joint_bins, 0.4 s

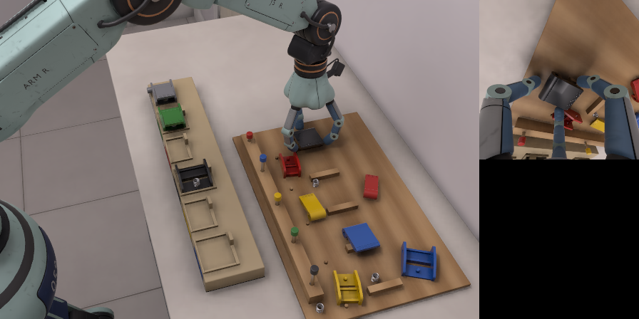R joints -18 49 69 -12 57 111, 584 158 28, 1 -13 -99, 5 -99 13, 65, tips 0 -41 147, 35 20 147, -35 20 146. Torso joints 280. Base. Camera 273 -580 794, 16 67 -73, 97 -23 0

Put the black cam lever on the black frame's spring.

129 129 126 128 130 128 118 128 128 128 128 128 128 128 128 128 128 128 128 128
